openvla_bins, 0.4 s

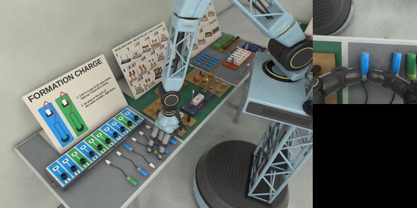R 61 166 1112, 4 75 66, -65 52 -55, 7, tips 0 -17 158, 30 101 173, 0 13 159, -30 106 170. Base. Camera 915, 1 -71 -70

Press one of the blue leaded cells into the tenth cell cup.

128 120 120 128 128 128 0 128 129 128 128 128 128 128 128 129 128 126 129 128 128 128
